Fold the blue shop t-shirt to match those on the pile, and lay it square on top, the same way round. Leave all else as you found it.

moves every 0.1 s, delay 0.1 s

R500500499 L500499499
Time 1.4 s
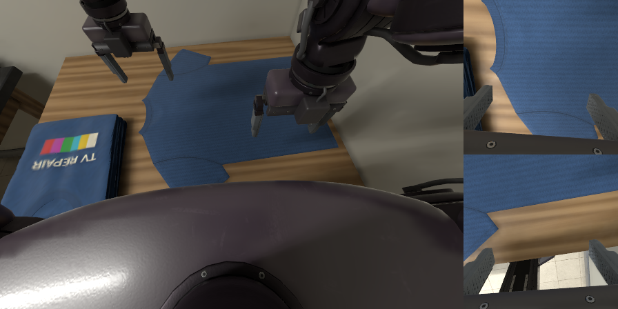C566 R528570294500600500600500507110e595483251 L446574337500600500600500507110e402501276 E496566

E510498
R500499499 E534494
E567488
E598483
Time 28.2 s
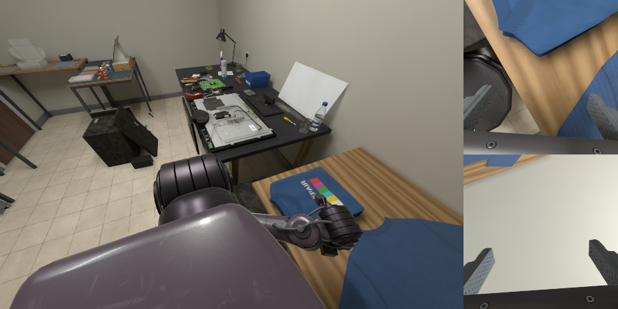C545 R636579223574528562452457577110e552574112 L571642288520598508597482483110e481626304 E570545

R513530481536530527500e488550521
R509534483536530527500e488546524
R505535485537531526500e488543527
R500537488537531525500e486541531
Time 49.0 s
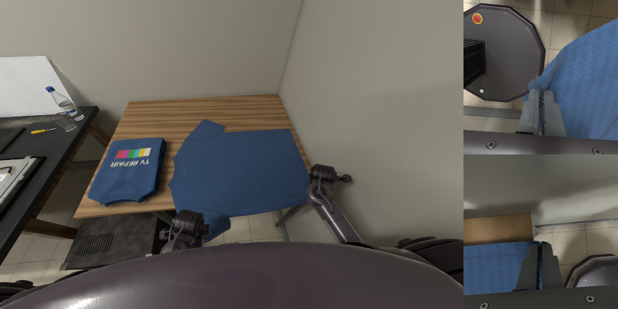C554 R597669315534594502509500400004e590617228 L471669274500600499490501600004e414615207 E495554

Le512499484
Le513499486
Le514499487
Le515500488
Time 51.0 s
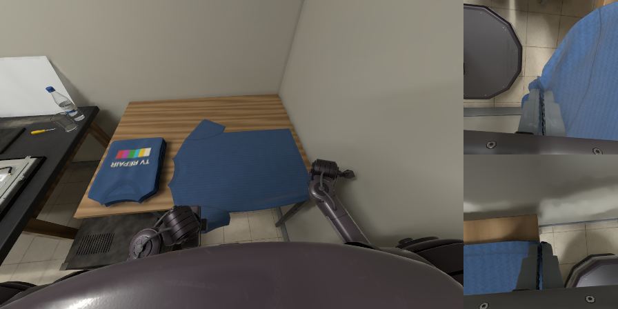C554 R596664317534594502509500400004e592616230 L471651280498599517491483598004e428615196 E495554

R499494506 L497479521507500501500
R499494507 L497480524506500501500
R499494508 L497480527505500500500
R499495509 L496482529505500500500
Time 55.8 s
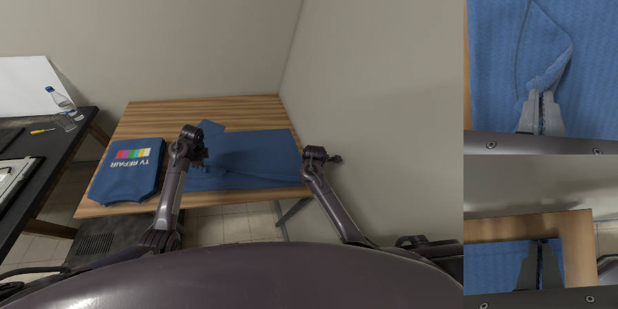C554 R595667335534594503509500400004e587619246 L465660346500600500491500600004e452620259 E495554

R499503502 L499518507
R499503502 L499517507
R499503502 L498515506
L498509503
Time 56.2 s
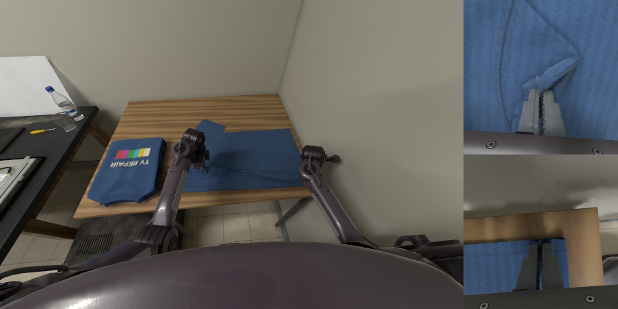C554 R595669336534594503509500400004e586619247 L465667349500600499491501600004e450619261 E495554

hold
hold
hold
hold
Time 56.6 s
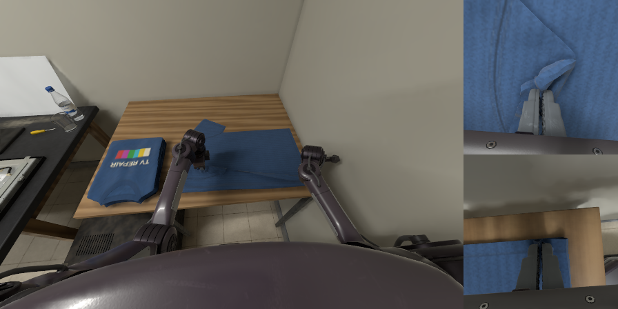C554 R595669336534594503509500400004e586619247 L464669350500600500491500600004e450619262 E495554

L500491497
L500482495501500500500
L500477493502500500500
L500476491502500500500
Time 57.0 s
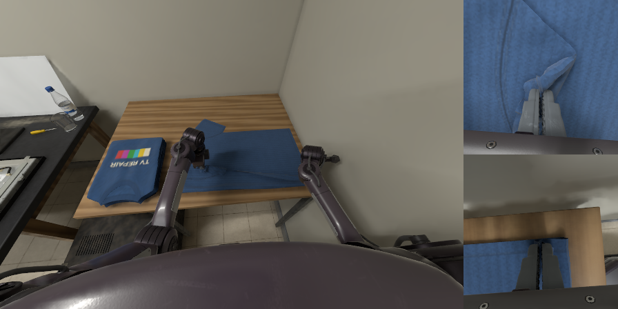C554 R595669336534594503509500400004e586619247 L465664349500600501491499600004e450619260 E495554

L500475490502500500500
L500475489503500500500
L501475487503500500500e507502492
L501476484502500500500
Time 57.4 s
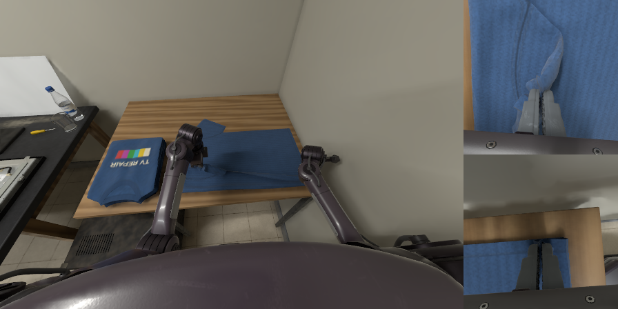C554 R595669336534594503509500400004e586619247 L465653345500600506491494599004e452621256 E495554

L501478482502500501500
L501481480503500501500
L501484475504500500500
L501486469504500500500
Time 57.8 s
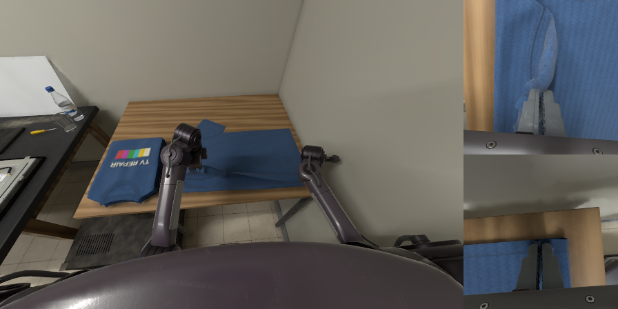C554 R595669336534594503509500400004e586619247 L466644337499599510491490599004e454622250 E495554

L502487461503500500500
L503487455503500500500e500504461
L504489453504500501500e497502457
L504491454504501501500e491500457
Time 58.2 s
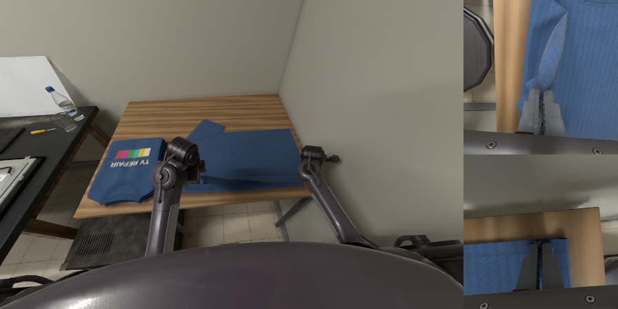C554 R595669336534594503509500400004e586620247 L467639320499599517491483598004e454625235 E495554

L502493461504500500500e487499462
L501495471503500500500e488498472
L500498488500500500500
L499502505498500500500
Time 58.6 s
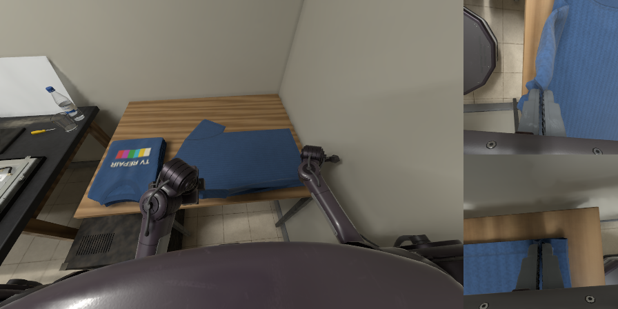C554 R595669337534594503509500400004e586620248 L468636305498598522492478597004e449625219 E495554

L498506521495500499500
L497508533494500499500
L496511539494500500500
L495513542495500500500
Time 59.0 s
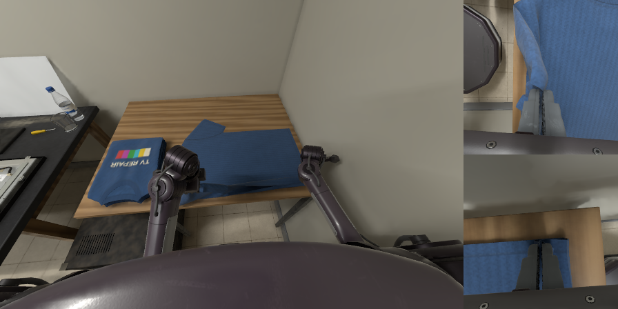C554 R595670336534594503509500400004e585620248 L468639316499599514492486599004e453625228 E495554

L495513539495500499500
L496513534494500499500
L496516529492500499500e496493536
L497518526491500499500e493492535
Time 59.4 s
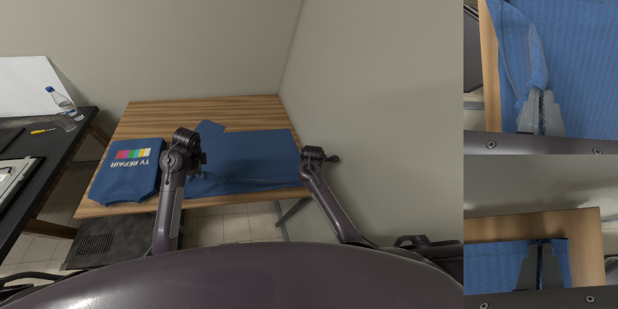C554 R595669336534594503509500400004e585620247 L466645333500600503492497600004e456623246 E495554

L497520523491500499500e495491532
L497521520490500499500e496489531
L497520516491500500500
L497518513492500500500
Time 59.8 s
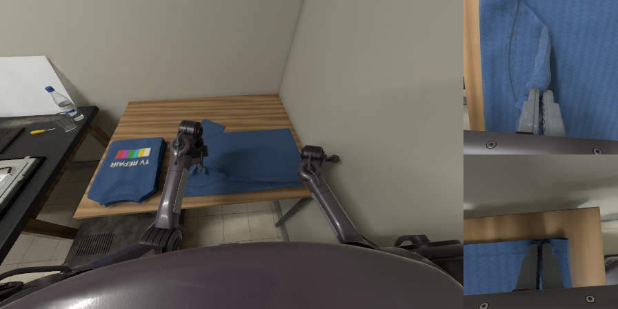C554 R595669336534594503509500400004e586620247 L465654343501599488492512599004e453619260 E495554

L498517509492500499500
L499515507493500499500
L498513506494500499500
L498512505495500499500
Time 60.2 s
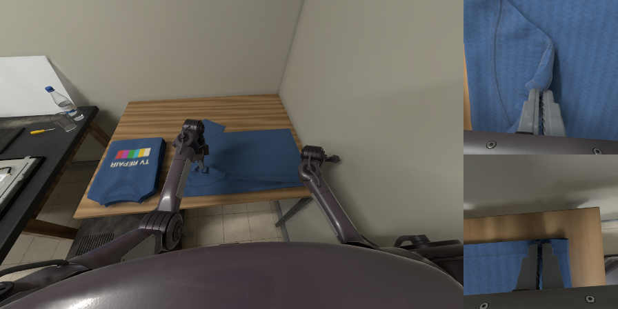C554 R595669336534594503509500400004e586619247 L465662347502597476492524597004e453614269 E495554

L499512504495500500500
L499511503495500500500
L499509501496500499500
L499507500496500499500
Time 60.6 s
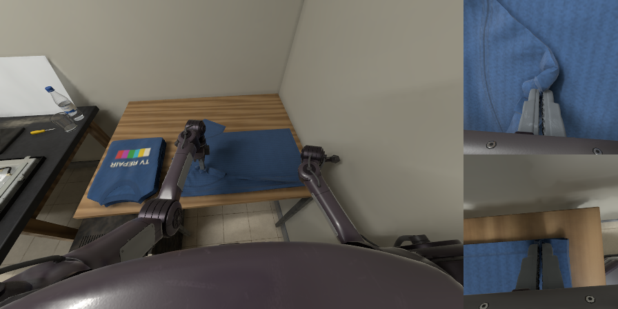C554 R595669336534594503509500400004e586619247 L465667349503595468492532594004e453610276 E495554

L499504499
hold
hold
hold
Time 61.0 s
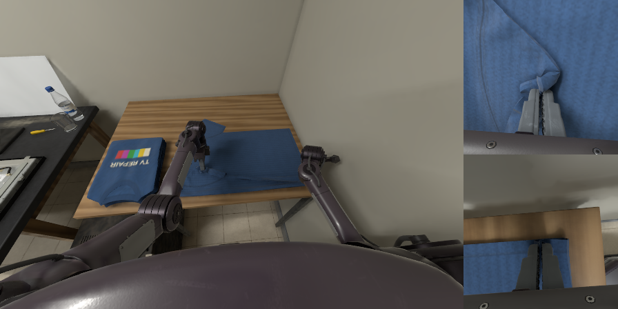C554 R595669336534594503509500400004e586619247 L465669349503594465492535593004e453608278 E495554

hold
R499500499500500500540 L499499499504499501540
R499500499500500500540 L499499499508499501540
R500499499500500500540 L499499499510500501540
R500499500500500500540 L499499500512500501540
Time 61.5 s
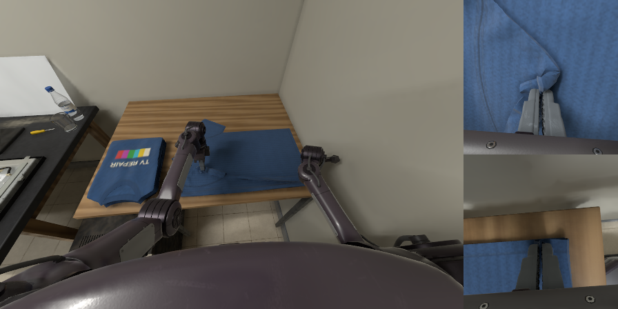C554 R595669336534594503509500400004e586620247 L465669349502596471491529595004e453610275 E495554

R499499503501500500540 L499499503514500501539
R498499506501500500535 L499499506515500501500
R498499508 L499499508515500501500
R498499511 L499499510514500501500
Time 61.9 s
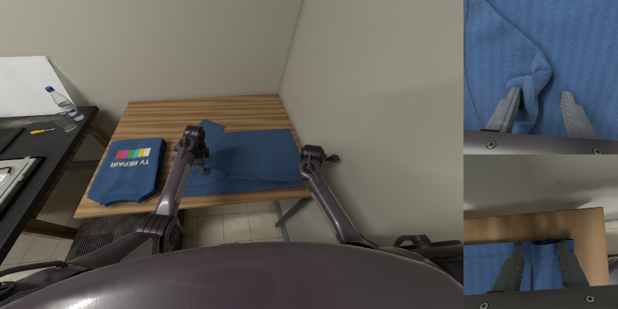C554 R595669338534594504509500400044e585620248 L464669351501600491491509599050e451616266 E495554

R498499511 L498499510511500501500
R498498510 L498499509509500501500
R499498506 L498500505
L499500501502500500500
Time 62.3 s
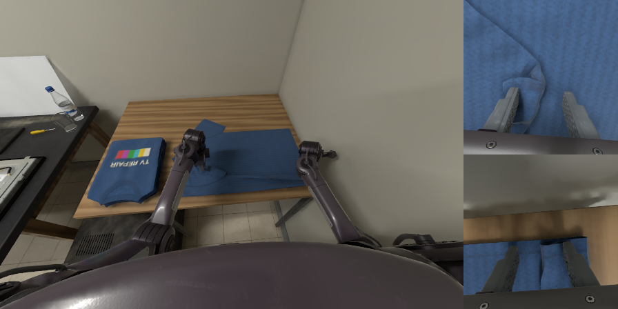C554 R594669343534594503509500400051e583620253 L464668356499600509491491599050e448619262 E495554

hold
hold
hold
hold
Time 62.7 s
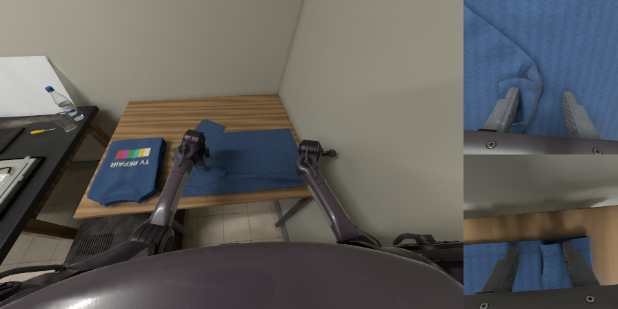C554 R594669343534594504509500400051e583620253 L464669356499599511491489599050e447619261 E495554

R499500501 L499499502
R499500503 L499499505
R499499505 L500500507
R499499506 L500500508501500500500
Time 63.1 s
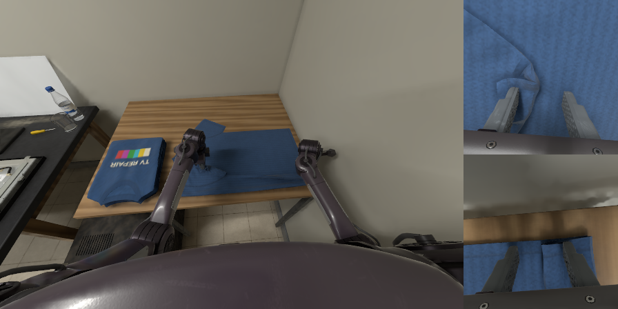C554 R594670344534594504509500400051e583620254 L464669358499599510491490599050e448618263 E495554

R498499507 L499500509
R498499508 L499499510
R498499510500501500500 L499499511501500500500
R498499511 L499500512
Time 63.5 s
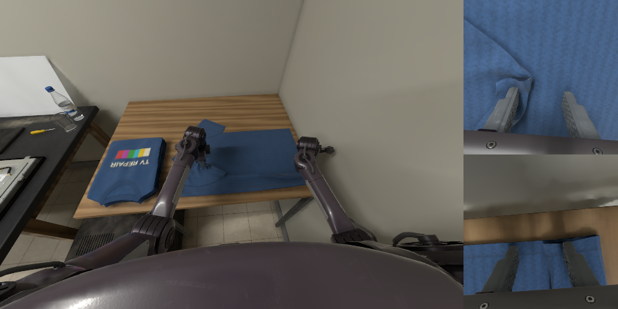C554 R594670348534594503509500400051e582619257 L464669363499599511491489599050e448616266 E495554

R498498512500500500500 L500500513
R498499512 L499499514501500500500
R498499512 L499499514
R498499513 L499499514502500499500
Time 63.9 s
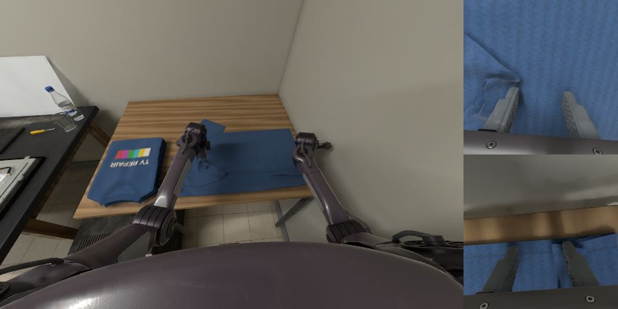C554 R593670354534594503508500400051e580618263 L464669369498599512491488599050e449613272 E495554

R498499514 L499498515
R497498514 L498497515503500500500
R496493514 L497493515505500501500
R496488513 L497488514507500501500
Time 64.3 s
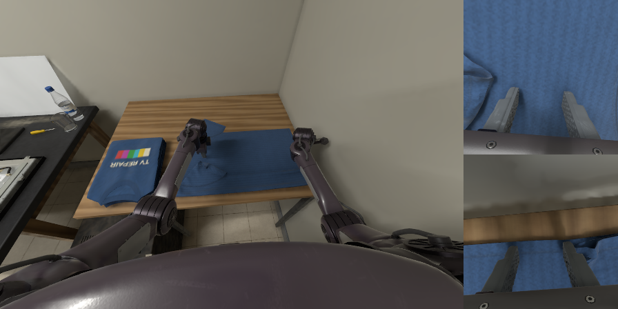C554 R592669360534594503509500400051e577617269 L464668376499599516491484598050e449609277 E495554

R495483513 L498482514508500500500
R493481512 L498479513508500500500
R493480512 L498477513507500501500
R493480511 L498478512506500501500
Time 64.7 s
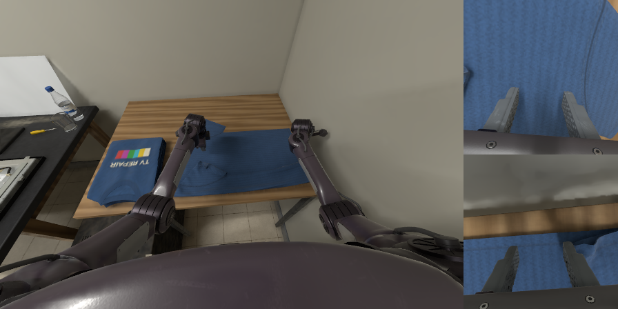C554 R590664365534594503508500400051e577614275 L463662382498597525491474596050e448608278 E495554

R494482510 L498480510506500500500
R495485507 L498484507505500500500
R497491503 L499490503
hold
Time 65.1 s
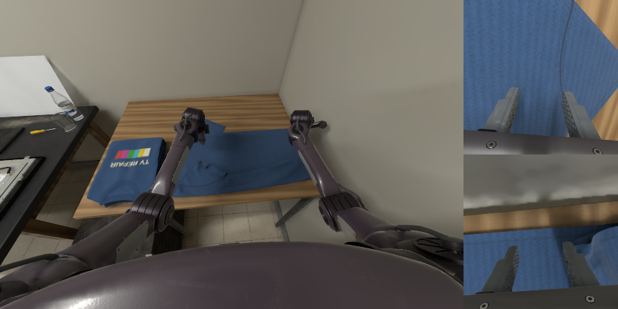C554 R588656370534594503509500400051e577611280 L463653387497594534491466594050e447608278 E495554

R499499499
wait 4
L499499498
R498498498
hold
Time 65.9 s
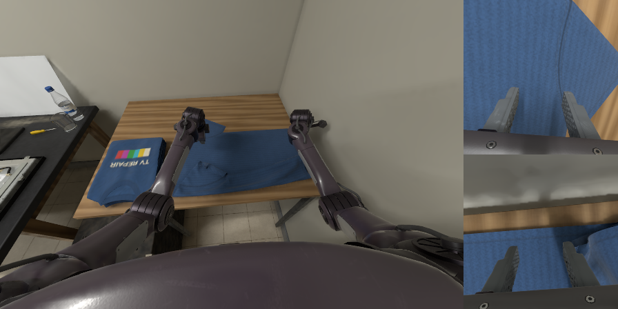C554 R588656371534594503508500400051e577611280 L463653387497594534492466594050e447608279 E495554

R499499499
hold
hold
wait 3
R501496493
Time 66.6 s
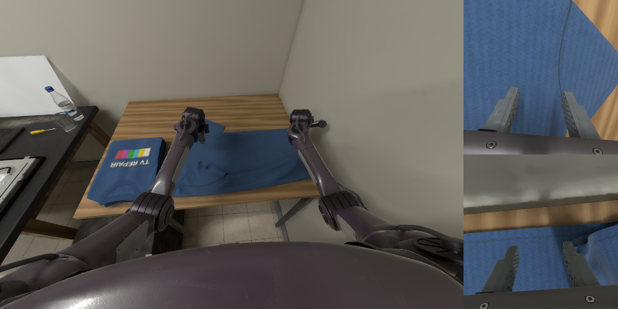C554 R587656371534594503508500400051e577611280 L463653387497594534492466594050e447608279 E495554

R503494488
R504494484
R505493481
R505492480
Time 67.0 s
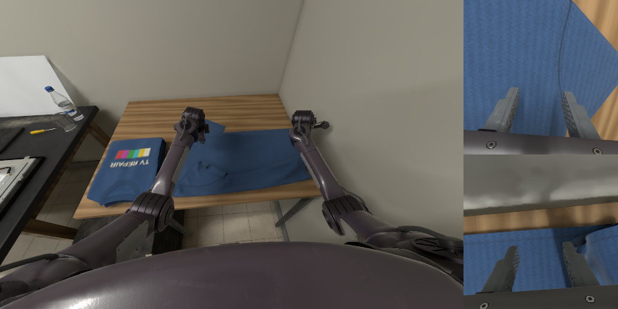C554 R589654366534594503509500400051e580612277 L463653387497594534492466594050e447608279 E495554

R505492478
R505493476
R505493474
R505493474
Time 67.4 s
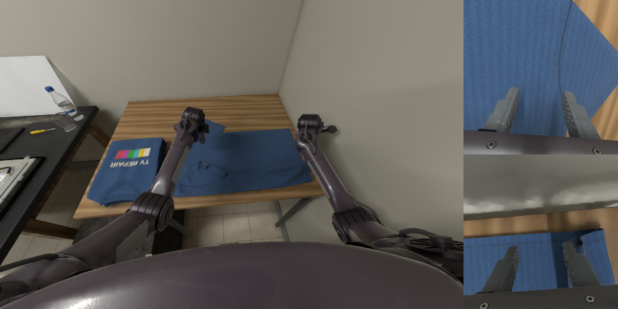C554 R591651357534594503509500400051e585614269 L463653387497594534492466594050e447608279 E495554

R505494473499500499500
R504495473
R504496474
R504496475
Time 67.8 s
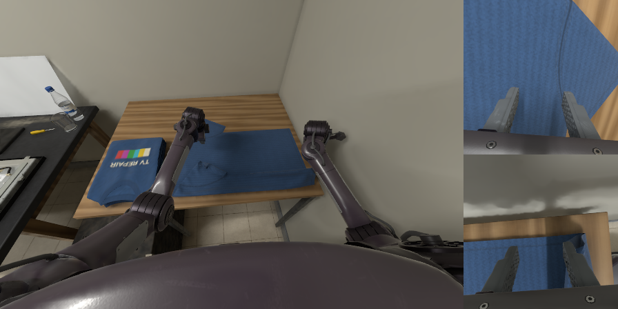C554 R593649346535594503509500400051e591614260 L463653387497594534492466594050e447608279 E495554

R503496476
R503497478
R503498480
R502498482
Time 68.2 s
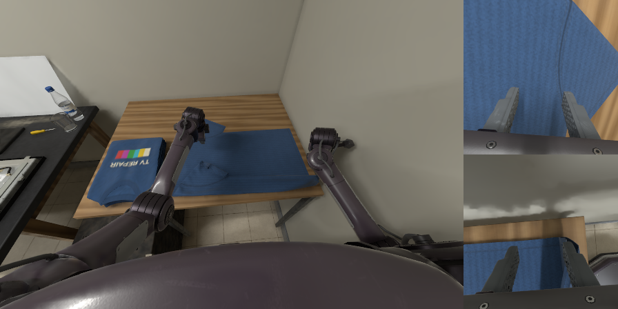C554 R595648336534594503509500400051e595614251 L463653387497594534492466594050e447608279 E495554

R501498485
R500498491
hold
hold
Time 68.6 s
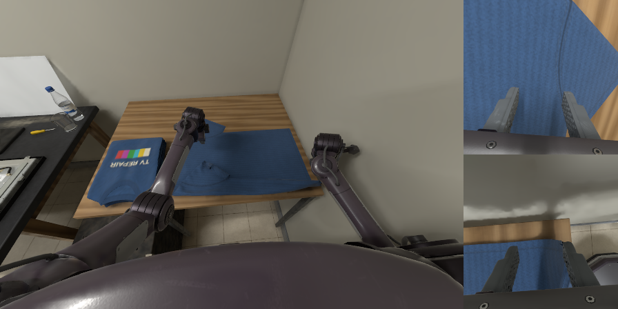C554 R596647330535594503509500400051e597613246 L463653387497594534492466594050e447608279 E495554

hold
hold
R498500503
R497501509
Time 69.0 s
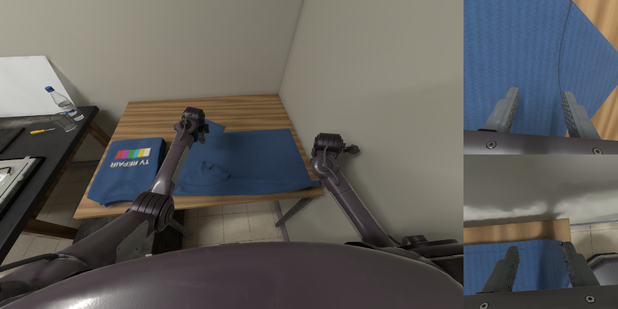C554 R596647330535594502509499400051e598613246 L463653387497594534492466594050e447607279 E495554

R496502512
R495503514
R495504515
R495505516501500501500
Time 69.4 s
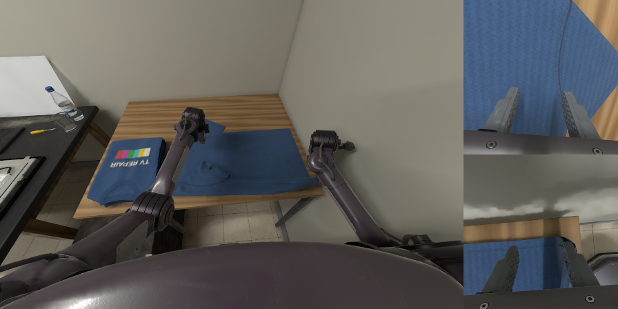C554 R595649336535594502509499400051e595614251 L463653387497594534492466594050e447607279 E495554

R495506517
R496507517
R496508518
R497509518
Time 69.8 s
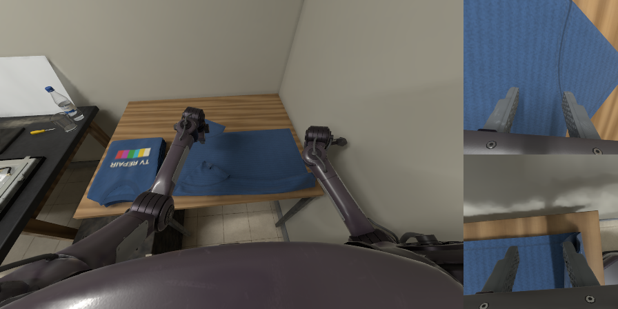C554 R593652344534594503508500400051e591615257 L463653387497594534492466594050e447608279 E495554

R497511517
R498513517
R498514516
R498515514
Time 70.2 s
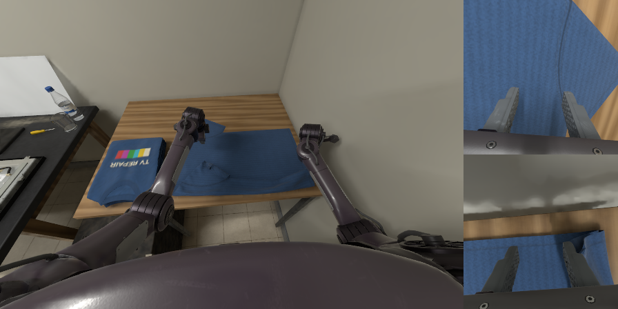C554 R592657352534594502508500400051e585616263 L463653387497594534492466594050e447608279 E495554

R498515512
R498514510
R499513507
R499513505
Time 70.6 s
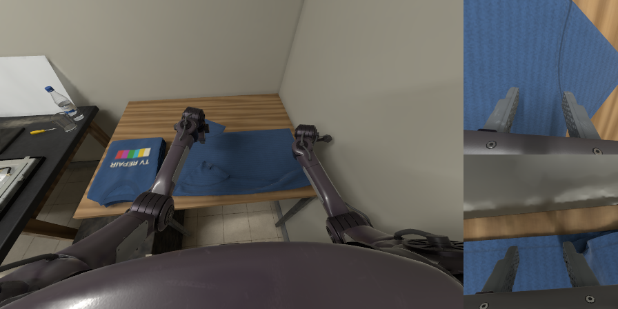C554 R592664358534594503509500400051e580616268 L463653387497594534492466594050e447608279 E495554

R500512503
R500510501
R500505500
hold
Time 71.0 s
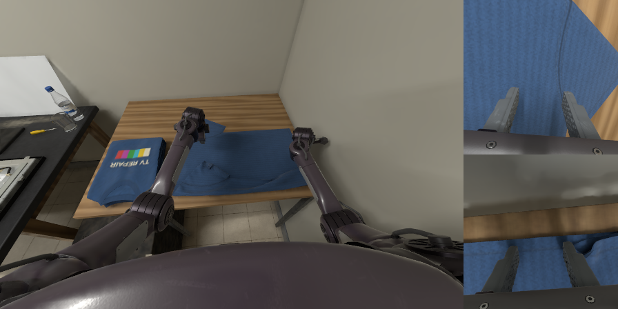C554 R592670360534594503509500400051e577617269 L463653387497594534492466594050e447608279 E495554

hold
hold
hold
hold
R500498499
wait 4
R500499502500500499540
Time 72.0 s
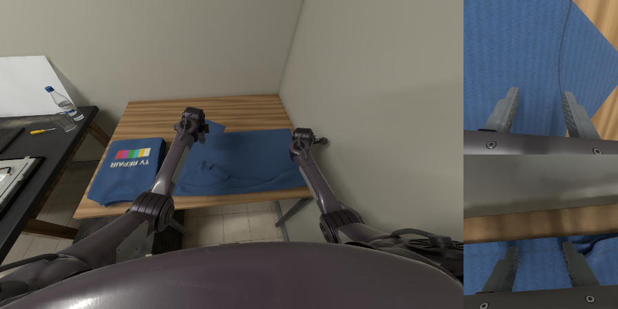C554 R592670360534594503509500400051e577617269 L463653387497594534492466594050e447608279 E495554

R502499504500500498540
R503498506501500497540
R503497507501499496540
R503497507501499496540
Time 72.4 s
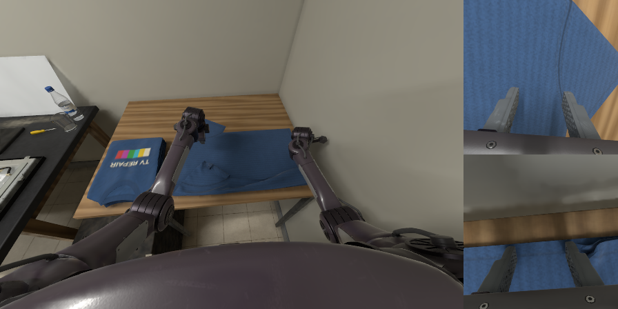C554 R593670362537593503509500400064e577616271 L463653387497594534492466594050e447608279 E495554

R504497507501500496540
R504496506500500496500
R505495506500500496500
R505493505501500497500
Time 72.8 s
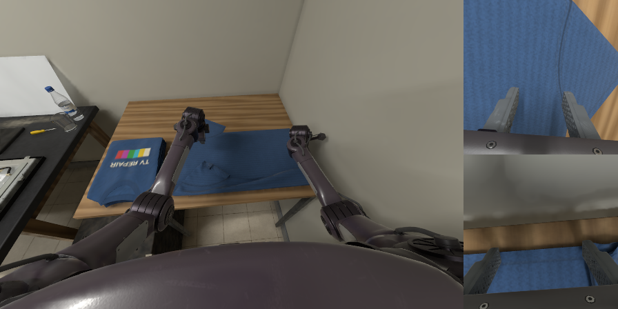C554 R595669366543590504509500400102e578614275 L463653387497594534492466594050e447608279 E495554

R504491504501500497500
R504490503500500497500
R503492502500500498500
R501496500
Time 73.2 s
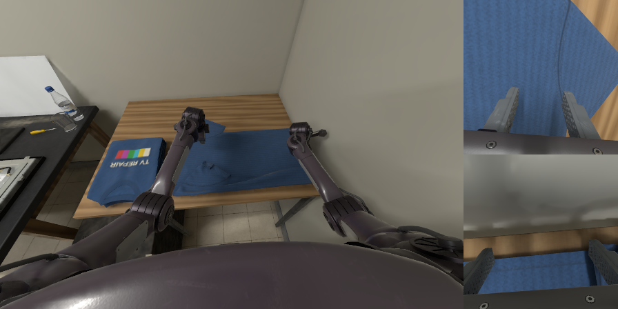C554 R598666368546588504509500400110e580612277 L463653387497594534492466594050e447608279 E495554

hold
hold
hold
Re502499500
hold
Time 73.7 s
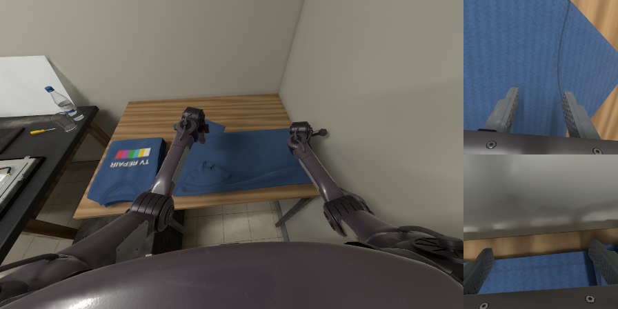C554 R598666368547588504509500400110e580611277 L463653387497594534492466594050e447608279 E495554

Re503499499
hold
R500498498500500500493
R498495493500498500500
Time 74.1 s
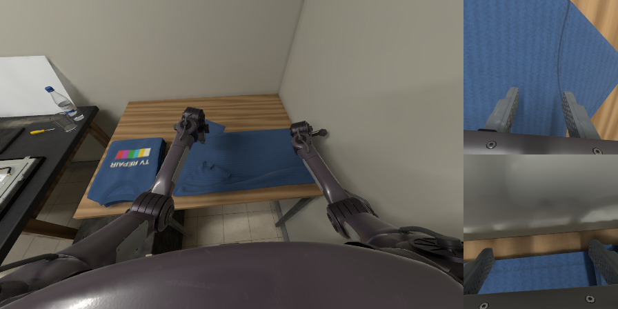C554 R598666368547588504509500400110e582612276 L463653387497594534492466594050e447608279 E495554

R497493487500496499500
R497492482499495499500 L499499498
R497491481499494499493
R497490480499493500493
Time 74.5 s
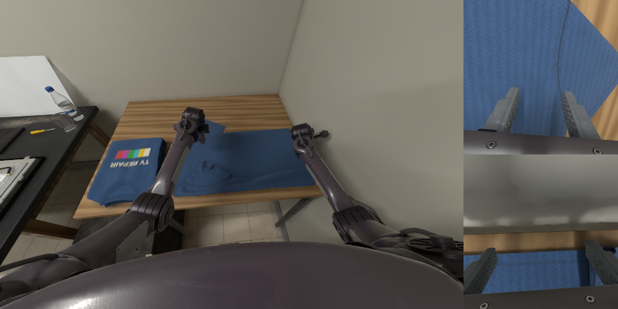C554 R597663363547588507515499401101e585613271 L463653387497594534492466594050e447608279 E495554

R497490480499493500493
R497490479498493499493e507504480
R497490478498492498493
R497490477499492499493
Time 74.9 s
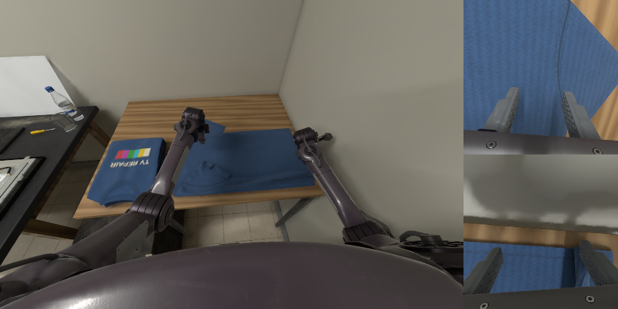C554 R596659354547588510526497404087e589615261 L463653387497594534492466594050e447608279 E495554

R496491477498492499493
R496491478498491499493
R497491479498490499493
R498492479498490499493
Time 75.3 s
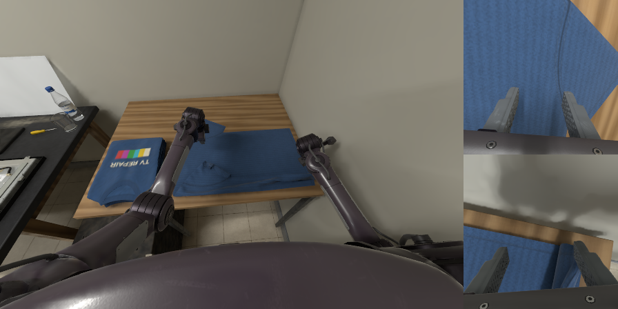C554 R594655345546587515539495408073e592616250 L463653387497594534492466594050e447608279 E495554

R498492479498489498493
R498493478497488497493
R498493478497487497493
R498493479497487497493
